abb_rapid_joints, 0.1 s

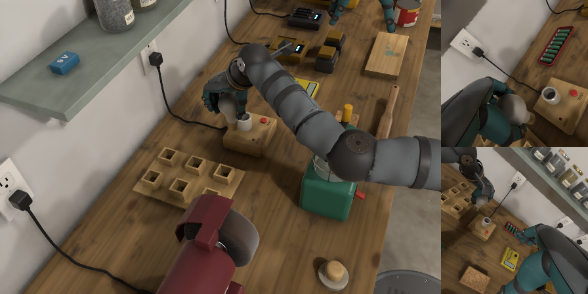R joints 121 41 -74 114 -89 103 -108, 392 -104 341, 0 0 -100, 100 0 0, 96, tips 15 -12 123, 21 106 124, 4 106 125, -13 107 122, -28 104 102. L joints 89 18 -76 55 76 -64 8, 628 57 164, 0 0 -100, -88 47 0, 37, tips 16 -22 124, 21 -74 125, 4 -73 125, -12 -68 122, -27 -70 109. Torso joints 778. Camera 306 705 786, 34 -61 -72, -90 -42 -7
T_ROB_R: MoveAbsJ [121.4,41.5,-74.2,114.3,-89.0,102.8,-107.7], vmax, fine, tool0;
T_ROB_R: g_MoveTo 96.0;
T_ROB_R: Set_thumb [14.9,-11.9,123.1];
T_ROB_R: Set_index [21.1,105.6,124.2];
T_ROB_R: Set_middle [3.9,106.2,125.3];
T_ROB_R: Set_ring [-12.6,106.7,121.6];
T_ROB_R: Set_little [-28.2,104.3,102.2];
T_ROB_L: MoveAbsJ [89.0,18.3,-76.3,55.0,76.4,-63.6,8.2], vmax, fine, tool0;
T_ROB_L: g_MoveTo 37.1;
T_ROB_L: Set_thumb [15.5,-21.7,123.5];
T_ROB_L: Set_index [21.4,-74.2,125.1];
T_ROB_L: Set_middle [4.1,-73.3,124.7];
T_ROB_L: Set_ring [-12.3,-68.0,121.6];
T_ROB_L: Set_little [-27.4,-70.4,109.2];
Set_torso [778.2];

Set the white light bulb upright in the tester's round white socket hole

T_ROB_L: MoveAbsJ [88.8,9.7,-75.2,46.1,77.1,-62.6,2.9], vmax, fine, tool0;
T_ROB_L: g_MoveTo 22.2;
T_ROB_L: Set_thumb [16.1,-30.8,122.5];
T_ROB_L: Set_index [21.1,-66.8,124.1];
T_ROB_L: Set_middle [4.2,-70.0,123.9];
T_ROB_L: Set_ring [-12.3,-67.9,121.6];
T_ROB_L: Set_little [-27.4,-70.3,109.2];
